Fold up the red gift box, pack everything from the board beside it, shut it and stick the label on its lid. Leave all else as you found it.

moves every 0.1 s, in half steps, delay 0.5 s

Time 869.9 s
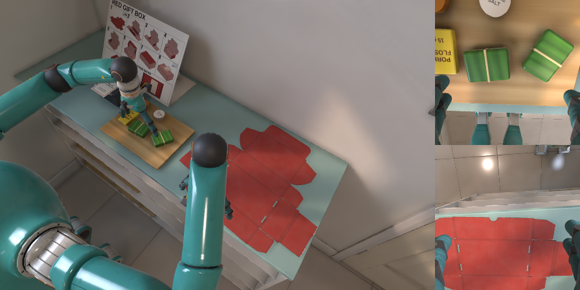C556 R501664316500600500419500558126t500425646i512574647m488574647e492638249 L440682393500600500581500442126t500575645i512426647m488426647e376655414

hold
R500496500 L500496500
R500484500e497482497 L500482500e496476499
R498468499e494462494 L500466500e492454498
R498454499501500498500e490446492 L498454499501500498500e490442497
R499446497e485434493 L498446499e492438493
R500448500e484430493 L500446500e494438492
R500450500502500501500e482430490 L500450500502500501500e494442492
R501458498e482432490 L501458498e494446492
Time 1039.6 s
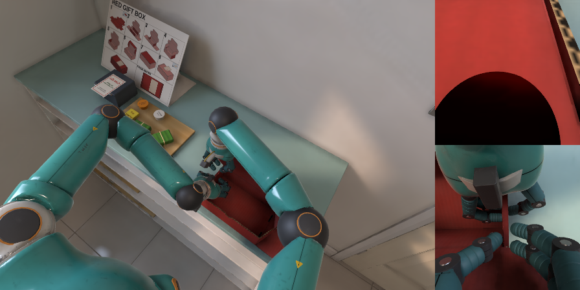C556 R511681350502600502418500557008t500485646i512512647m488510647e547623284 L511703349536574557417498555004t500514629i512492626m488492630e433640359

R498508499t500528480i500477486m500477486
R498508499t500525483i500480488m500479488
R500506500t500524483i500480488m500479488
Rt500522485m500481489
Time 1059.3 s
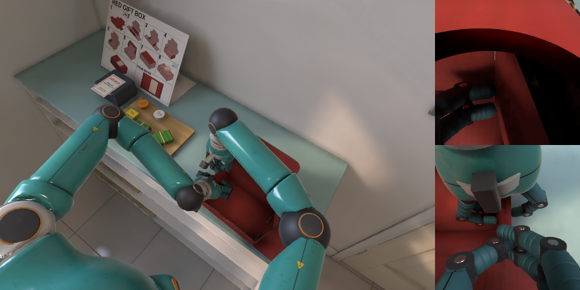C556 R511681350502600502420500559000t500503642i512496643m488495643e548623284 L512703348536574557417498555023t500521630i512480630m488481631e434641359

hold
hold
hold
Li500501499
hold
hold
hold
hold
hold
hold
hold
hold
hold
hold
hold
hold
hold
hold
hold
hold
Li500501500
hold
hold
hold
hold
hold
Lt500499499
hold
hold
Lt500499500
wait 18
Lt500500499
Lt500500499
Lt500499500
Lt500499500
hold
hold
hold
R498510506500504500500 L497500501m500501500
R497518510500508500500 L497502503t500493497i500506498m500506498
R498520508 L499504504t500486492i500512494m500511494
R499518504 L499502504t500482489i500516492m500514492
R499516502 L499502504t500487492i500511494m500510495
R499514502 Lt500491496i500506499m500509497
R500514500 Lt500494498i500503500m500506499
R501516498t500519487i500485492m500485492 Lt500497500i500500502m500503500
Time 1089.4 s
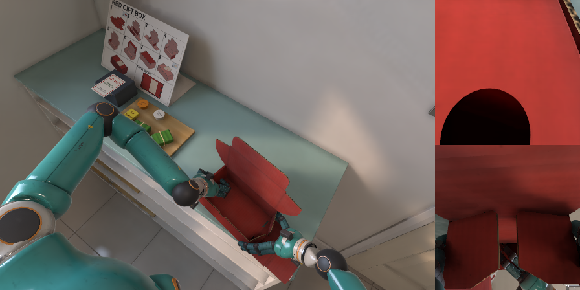C556 R544700308445563554430500429126t500427646i512576645m488579642e591640206 L512703349541574554421498562015t500517630i512485631m488485631e430639360

Rt500517505i500481506 L501500504t500482488i500513493m500512491
R499500504t500518505i500480506m500491504 L499498504t500482488i500512493m500513492
R497500510500496500500t500519505i500479506m500490504 L496498505500500500500t500483489i500510496m500512494
R496502518500494500500t500520505i500478506 L491498508500496500500t500483489e495492503
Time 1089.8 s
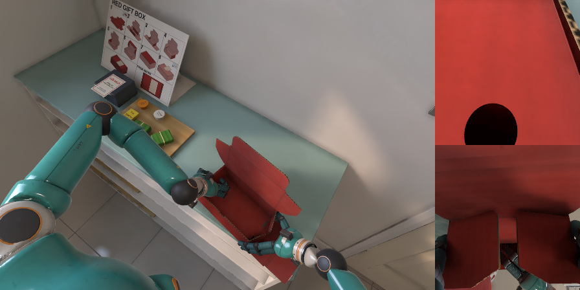C556 R544700308445563554430500429126t500427646i512576645m488579643e591640206 L511703349542574553423498564014t500518630i512485630m488488632e428639360

R494502525499492502500 L488498511501494498500i500510495m500513493e493492502
R494500532499490502500t500518505m500491504 L484500516501492498500t500483488
R492498537500488500500 L481498519500490500500i500510494
R492500537500488500500t500516505i500479506m500492503 L481498521500488500500
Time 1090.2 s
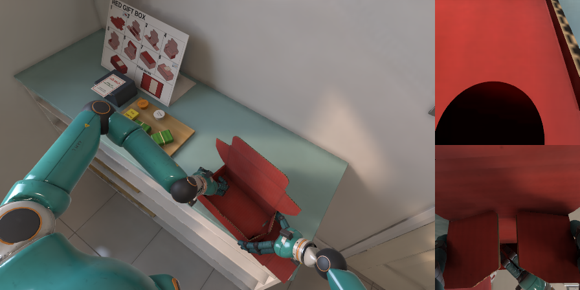C556 R544700309445563554430500429126t500427646i512576645m488579643e591640207 L511703351542574552424498565004t500513628i512491628m488491629e427638360

R493500534500490500500m500493503 L483500520501490498500
R495500528498490499500e496506539 L487500515501492498500
R495502522498492499500t500517505e496502532 L488500511501492498500
R495502515 L493498508
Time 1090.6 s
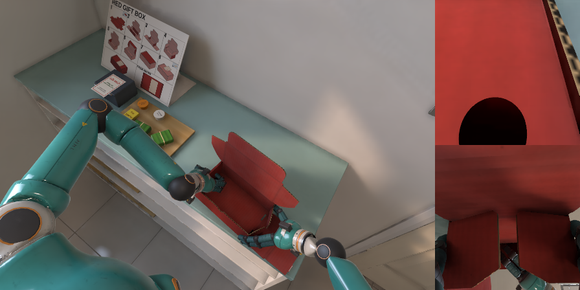C556 R544700313442563552433500425126t500428646i512576645m488579643e591643212 L508703353540574554421498562004t500513629i512492629m488491630e426637361

Rt500518505i500478506 L497498503500498500500
L500500500
hold
hold
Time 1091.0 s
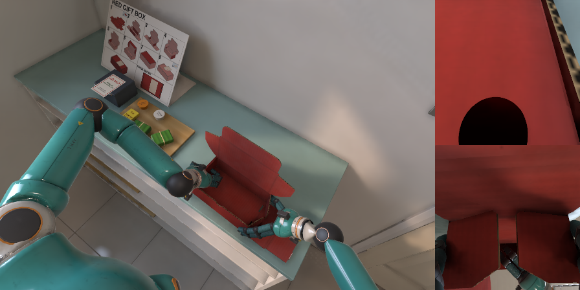C556 R543700321438563546440500420126t500427646i512576645m488579643e590646220 L504703358536574557417498555004t500513629i512492629m488491630e423637361

R497504501499500502500t500509503i500489504m500497501
R498506499501502503500t500499500i500500501m500500501
Rt500498500i500501499m500501499
R501502496501500503500t500498499i500502498m500502498
R506500496t500498499i500503498m500503498
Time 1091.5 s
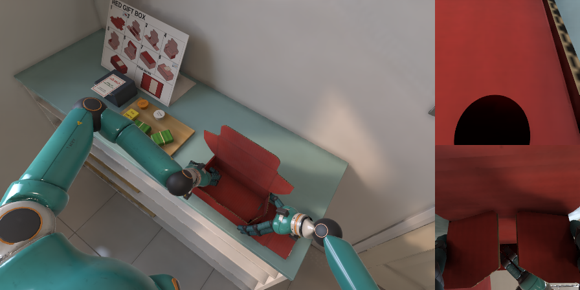C556 R542700322438563546441500419126t500427646i512575645m488579643e589646223 L503703359535574558416498554004t500513629i512492629m488491630e422637361

R514494490498500499500t500489493i500508494m500509494
R530470472494500494500t500486491i500509494m500509494
R546448456491500489500t500490493m500505496
R552436450490500486500m500500501e512430458
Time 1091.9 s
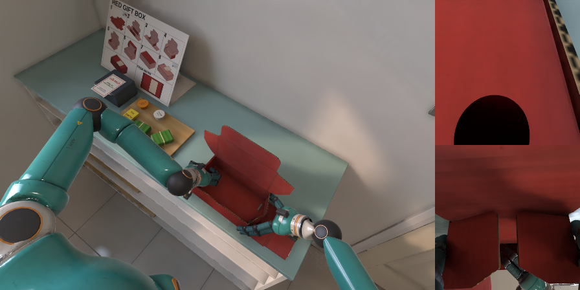C556 R542700322437562547440500420126t500426645i512577645m488581643e589647222 L503703359535574558416498554004t500513629i512492629m488491630e422637361

R547440454490500486500i500502499m500499501
R530460472492500491500
hold
hold
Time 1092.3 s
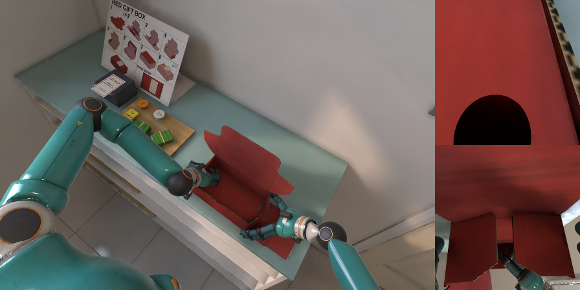C556 R546698319438564546440499420126t500416640i512583640m488587638e590645219 L504703359535574558416498554004t500513629i512492629m488491630e422637361

hold
hold
Rt500502502i500498502m500498502
Rt500506505i500494505m500494505
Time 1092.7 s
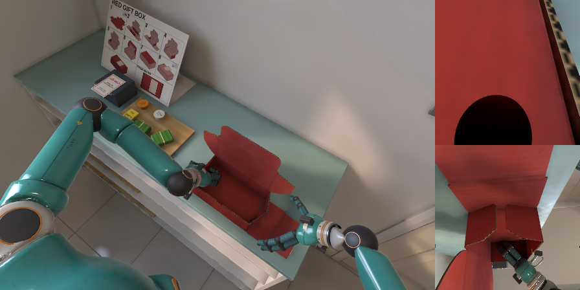C556 R555686309444572542440500420126t500411636i512588638m488588638e592633211 L504703358535574558416498554004t500512629i512492629m488491630e422637361

Rt500511507i500489507m500489507
Rt500512507i500488507m500488507
Rm500491505
hold
hold
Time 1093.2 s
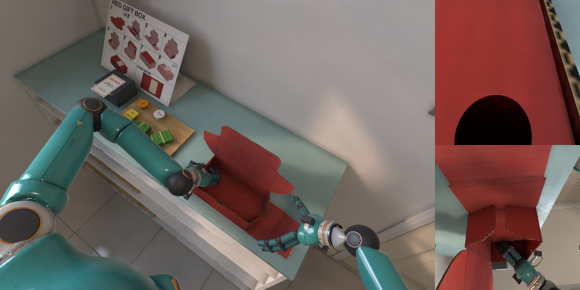C556 R555686309444572541440499420126t500412637i512588638m488588638e592633211 L503703358535574558416498554004t500512629i512492629m488491630e422637361

hold
R492486499489518496500
R482472496475538494500
R478464497469544492500
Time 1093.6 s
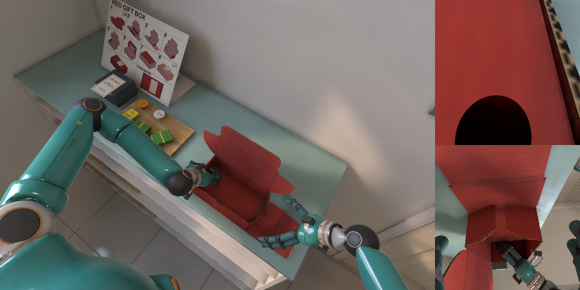C556 R555686309444572541440499420126t500423644i512576645m488576645e592633211 L503703358535574558416498554004t500512629i512492629m488491630e422637361

R479468499468544494500
R480468504470546494500
R477470505470546494500
R474472508470548494500e491462552
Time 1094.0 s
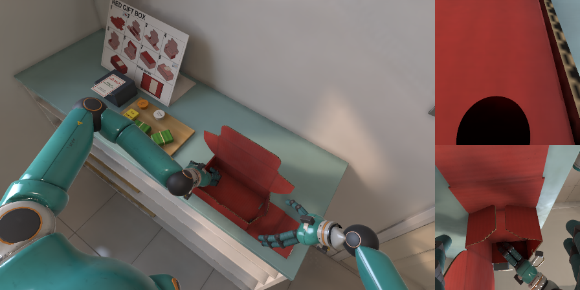C556 R555685309447574541436497423126t500425645i512574646m488574646e592631211 L503703358534574558416498554004t500512629i512492629m488491630e422637361

R472476516470548494500e488462563
R469478524473548493500
R467482531475548494500
R460492538477550494500
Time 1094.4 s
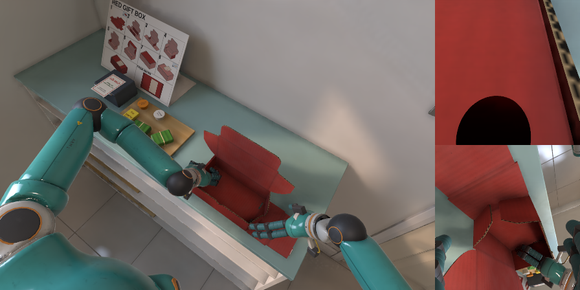C556 R550678309465585538414487451126t500425645i512574646m488574646e592621215 L503703358534574558416498554004t500512629i512492629m488491630e422637361

R456496545477550493500
R454498550479550493500
R455498555479550493500
R451498560478550491500e424480604
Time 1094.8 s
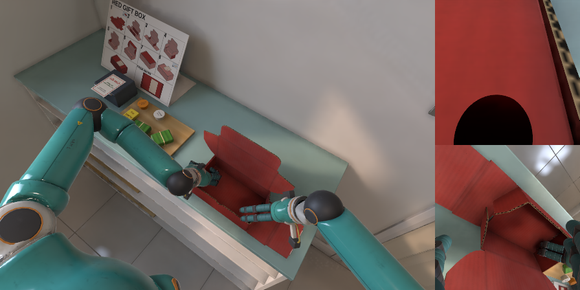C556 R545673312481594529402484487126t500425645i512574646m488574646e589614228 L503703358534574558416498554004t500512629i512491629m488491630e422637361

R447498565478546484500
R450500568476532475500
R452504569476520471500
R459506562478512470500
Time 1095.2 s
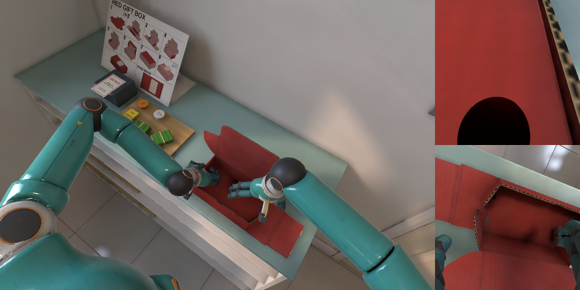C556 R536672321494598516404490526126t500425645i512574646m488574646e581610249 L503703358534574558416498554004t500512629i512491629m488491630e422637361

R469514551482506473500
R477522543485502476500
R481522538486500479500
R488514523492498487500
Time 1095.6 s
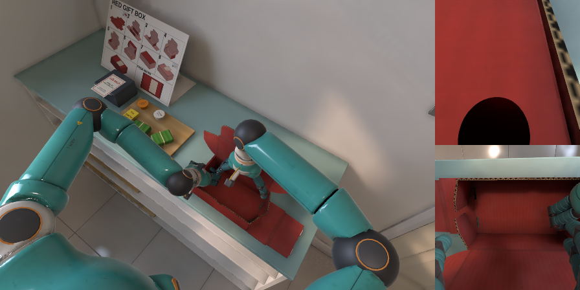C556 R526672335509600498417508556126t500425645i512574646m488574646e561607272 L503703358535574558416498554004t500512629i512491629m488491630e422637361

R495504509
hold
hold
hold
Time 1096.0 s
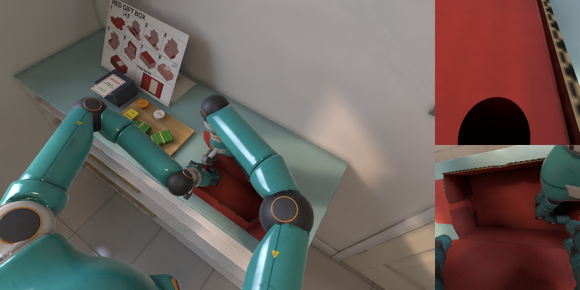C556 R520674345526595483424531558126t500425645i512574646m488574646e533612288 L503703359534574558416498554004t500512629i512491629m488491630e422637361

Lt500483487i500511493m500512493
R497504501
R495510503
R493514502
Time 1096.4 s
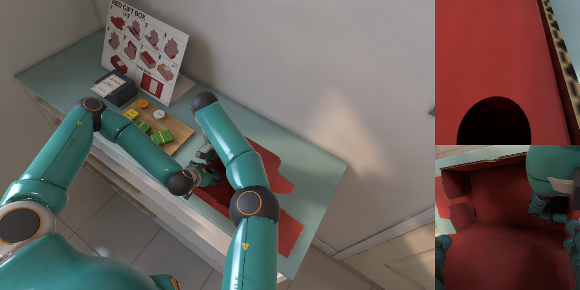C556 R517676349533592479427540556126t500425645i512574646m488574646e523616291 L503703358534574558416498554004t500512629i512491629m488491630e422637361

R496514501
R498512499
R501514496499500497500
R502516494496500494500
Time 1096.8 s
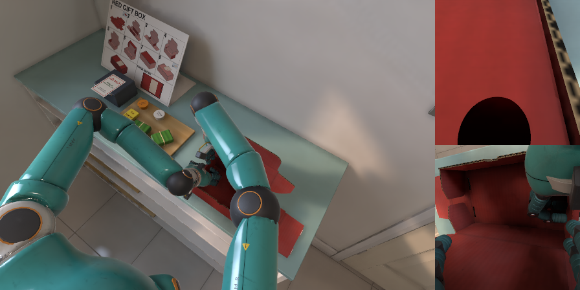C556 R517676349533592479427539556126t500425645i512574646m488574646e523616291 L503703358534574558416498554004t500512629i512491629m488491630e422637361

R502520492
R505524491494500494500i500499501
R505530491490500491500
R506534489489500488500i500498501m500498501
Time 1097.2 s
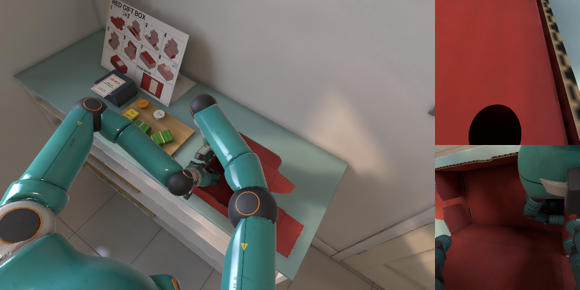C556 R517679349533592479427539556126t500425645i512574646m488574647e523618291 L503703358534575557416497553004t500512629i512491629m488491630e422637361

R508538490487500487500i500497502
R508540488485500487500
Ri500496502
Ri500496502m500497501
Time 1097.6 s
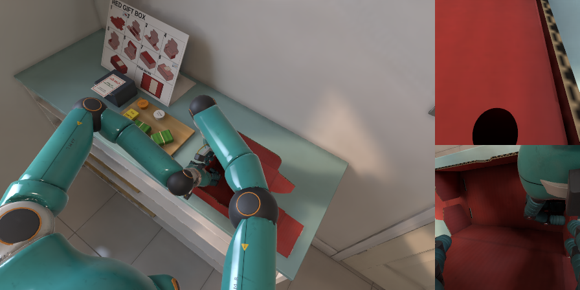C556 R517679349534592480427539557126t500425645i512576646m488576646e523618291 L503703358534575557416497553004t500512629i512491629m488491630e422637361

hold
Ri500496502m500497502
Lt500491494i500506496m500507496
Lt500501500i500501500m500501500
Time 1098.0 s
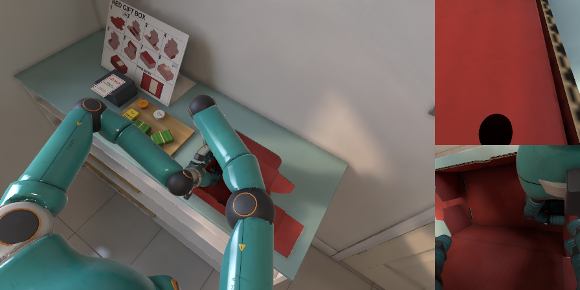C556 R516679349534592479428539557126t500425645i512576646m488575646e522618292 L503703358534575557415497553004t500512629i512491629m488491630e422637361

Ri500496503 Li500499500m500499500
hold
Ri500495503
Li500501500
Lt500498499m500501500
